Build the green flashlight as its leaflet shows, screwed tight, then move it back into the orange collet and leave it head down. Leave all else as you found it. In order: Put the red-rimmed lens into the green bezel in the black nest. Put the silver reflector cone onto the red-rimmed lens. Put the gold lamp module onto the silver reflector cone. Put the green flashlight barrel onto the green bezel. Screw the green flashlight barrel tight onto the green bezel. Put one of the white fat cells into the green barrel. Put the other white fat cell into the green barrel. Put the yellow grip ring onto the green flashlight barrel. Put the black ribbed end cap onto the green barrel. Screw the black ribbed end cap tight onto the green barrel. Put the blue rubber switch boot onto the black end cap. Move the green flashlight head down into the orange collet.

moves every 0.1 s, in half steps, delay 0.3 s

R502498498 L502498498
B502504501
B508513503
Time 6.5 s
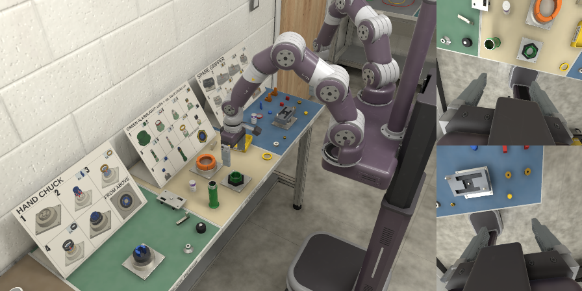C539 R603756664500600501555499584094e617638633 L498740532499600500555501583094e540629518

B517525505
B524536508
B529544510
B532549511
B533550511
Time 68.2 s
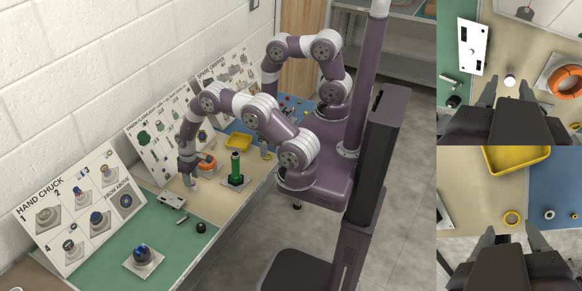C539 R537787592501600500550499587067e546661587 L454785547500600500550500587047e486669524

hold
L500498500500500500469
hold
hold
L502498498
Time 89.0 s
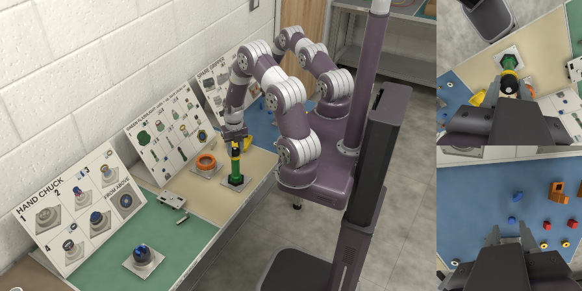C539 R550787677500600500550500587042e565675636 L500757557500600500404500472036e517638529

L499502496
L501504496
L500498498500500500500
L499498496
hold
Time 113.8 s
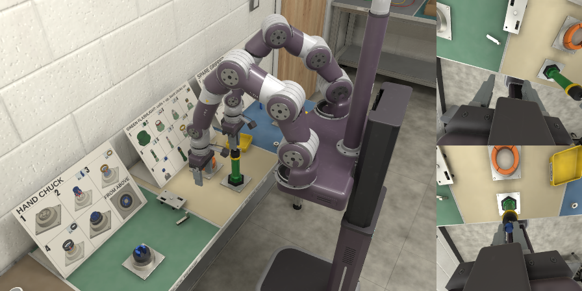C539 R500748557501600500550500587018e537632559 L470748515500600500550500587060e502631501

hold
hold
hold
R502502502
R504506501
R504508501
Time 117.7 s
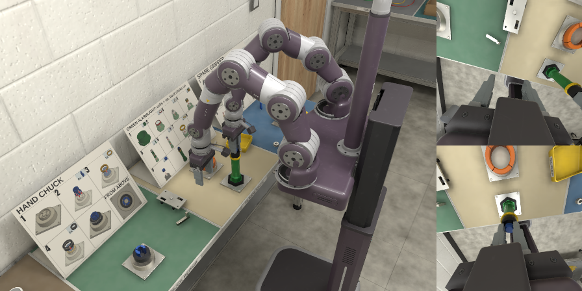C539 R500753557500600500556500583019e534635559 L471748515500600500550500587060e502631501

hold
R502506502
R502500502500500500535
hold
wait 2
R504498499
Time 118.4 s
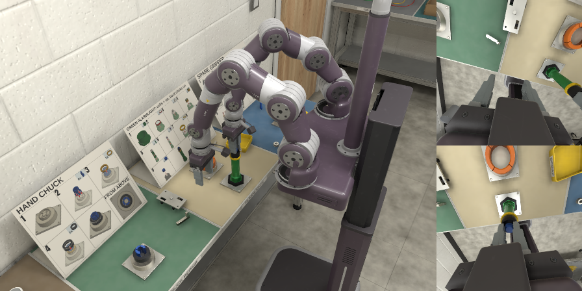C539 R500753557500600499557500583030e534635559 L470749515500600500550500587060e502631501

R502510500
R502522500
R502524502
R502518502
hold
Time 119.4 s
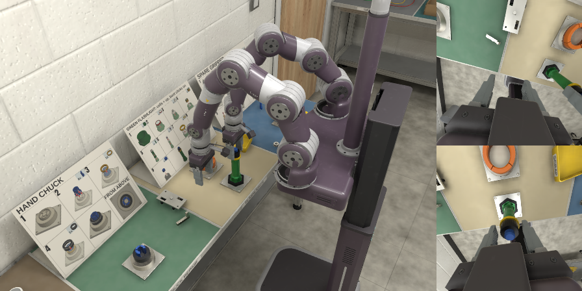C539 R500758558500600500556500583054e531639559 L470748515500600500550500587060e502631501

hold
R502496500
R502482500
R500466502
R491452508
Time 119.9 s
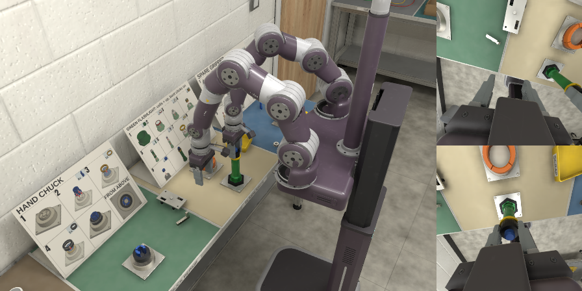C539 R500758557501600500556500583037e531639559 L470748515500600500550500587060e502631501

R477448518500500502500
R455450532
R437458545
R426468553
R424476555
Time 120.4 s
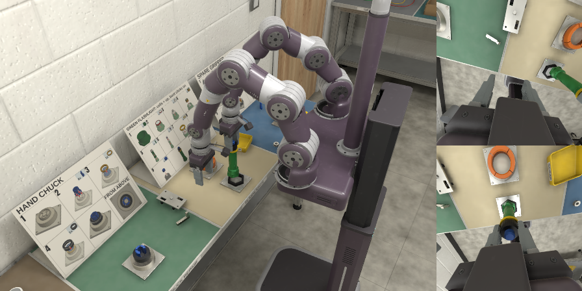C539 R497748560500600500556500583037e535634560 L471748515500600500550500587060e502631501

R426480555
R428484553
R439494545
R453504534
R475514518
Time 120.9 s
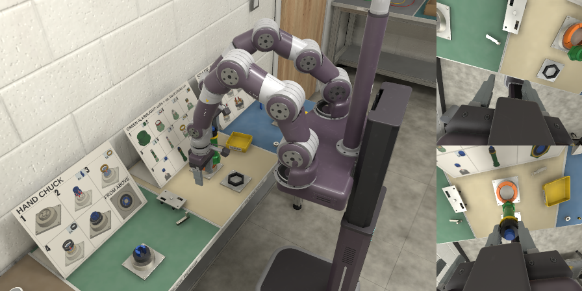C539 R477742574501600500556500583037e530639568 L470748515500600500550500587060e502631501

R493518507
R502512500
hold
R502498500
R502498500
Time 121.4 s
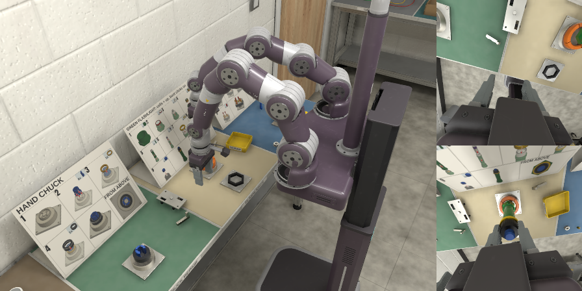C539 R468745581500600500556500583037e524647572 L470748515500600500550500587060e502631501

hold
hold
hold
hold
hold
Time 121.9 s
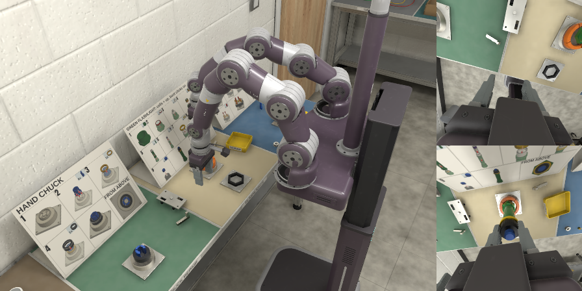C539 R468745581500600500556500583037e524648572 L470748515500600500550500587060e502631501

R506496501
R507496503
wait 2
R502496500
hold
R506500497
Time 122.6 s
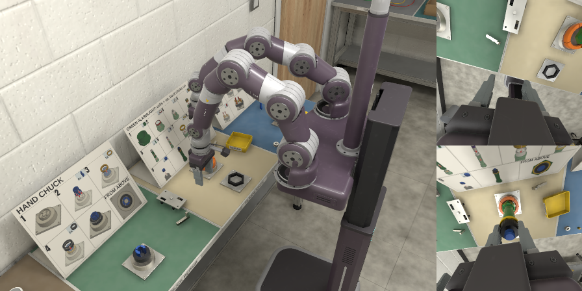C539 R468745581500600500556500583037e524647572 L470748515500600500550500587060e502631501

R508504497
R508504497
R504502499
R504500499
R502502502
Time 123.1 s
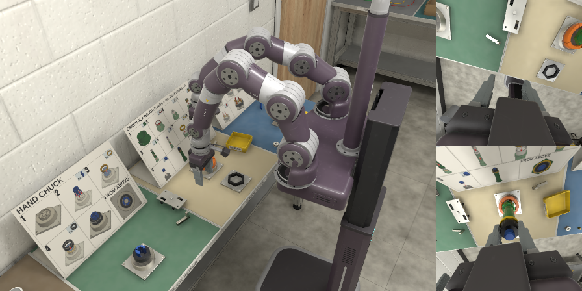C539 R469746581500600500556500583037e524648572 L470748515500600500550500587060e502631501

R502502500
R502502500
R504504499
R504506501
R504508499
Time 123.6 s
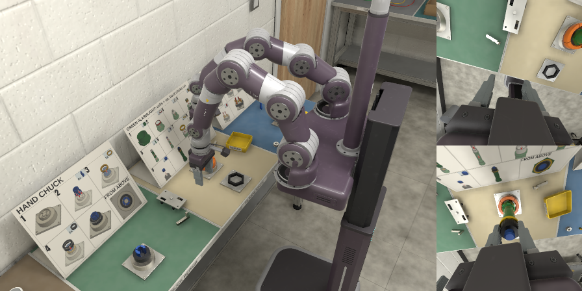C539 R469748581500600500556500583037e524648572 L470748515500600500550500587060e502631501

R502508500
R502508500
R502506502
R504504499
R504502499
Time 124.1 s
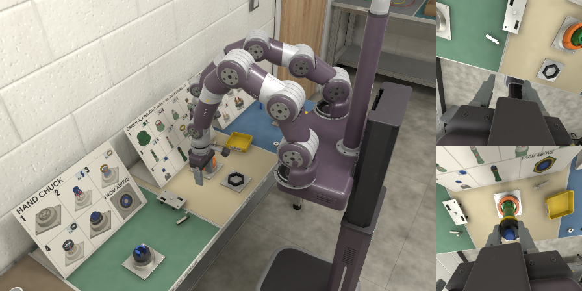C539 R469750580500600500556500583037e523650572 L470748515500600500550500587060e502631501

hold
hold
hold
R502498500500500500517
hold
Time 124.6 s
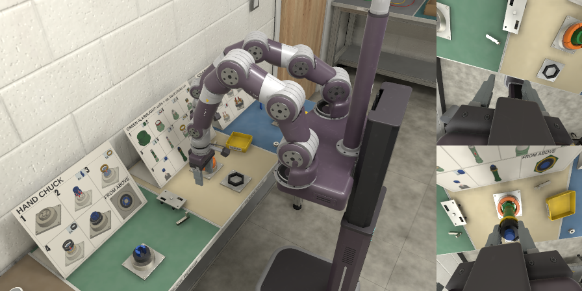C539 R469752580500600500556500583037e522651572 L470748515500600500550500587060e502631501

hold
hold
R504492501
R504476501
R504460499500500502526
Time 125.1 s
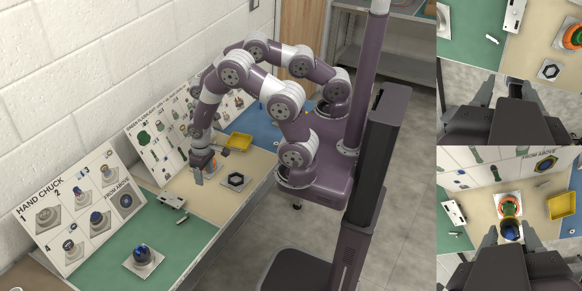C539 R469752580500600500556500583054e522651572 L470748515500600500550500587060e502631501

R504448499
R516446497
R538456496
R561470492
R584482490
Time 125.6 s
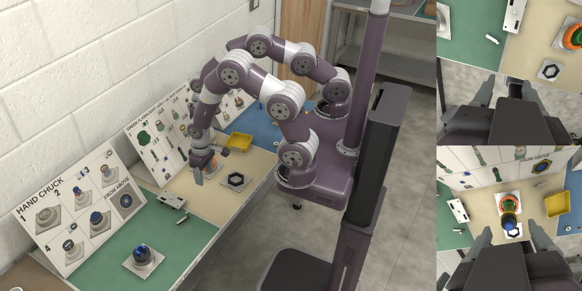C539 R470742580499600500556500583080e526644572 L470748515500600500550500587060e502631501

R589490489
R583494488
R569498490
R550498494
R530498497
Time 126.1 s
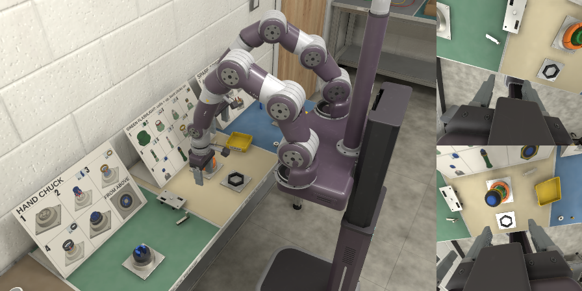C539 R489738578499600500556501583080e538631570 L471748515500600500550500587060e502631501

R516500497
R506500499500500498500
hold
hold
hold
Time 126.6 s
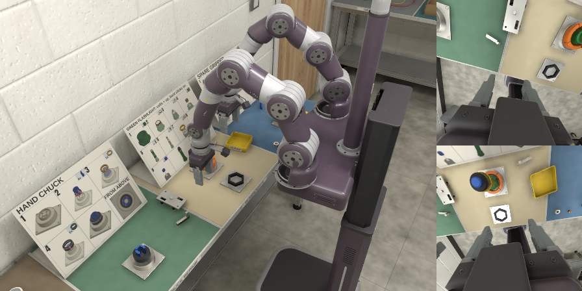C539 R496738577499600500556500583080e542628570 L470748515500600500550500587060e502631501

hold
hold
hold
hold
hold
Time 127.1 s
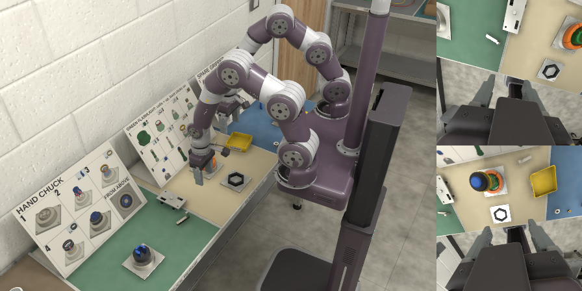C539 R496738577500600500556500583080e541628570 L470748515500600500550500587060e502631501

hold
hold
hold
hold
hold
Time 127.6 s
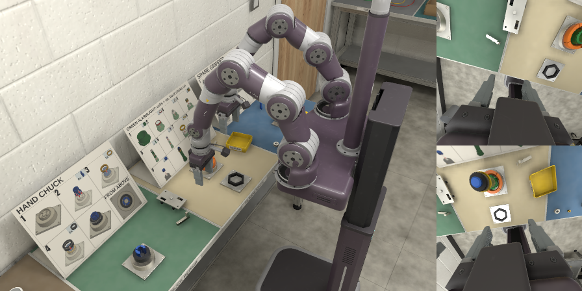C539 R496738577500600500556500583080e541628570 L470748515500600500550500587060e502631501

done
